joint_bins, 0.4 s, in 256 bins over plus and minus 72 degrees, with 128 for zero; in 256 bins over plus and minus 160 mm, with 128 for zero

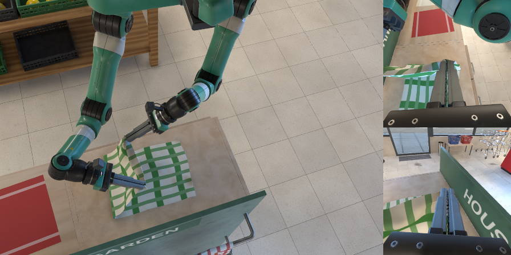R joints 33 35 76 -106 108 -74, 442 -223 1353, 33 87 -36, 94 -35 0, 2. L joints -41 23 112 -146 91 -30, 271 -219 1348, 6 -80 -60, -100 -7 -1, 2. Torso joints 621. Base. Camera 810 -250 2488, -41 19 -89, 27 96 8

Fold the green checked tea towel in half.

109 126 130 103 129 123 4 133 117 133 122 133 123 7 128 128 128 128
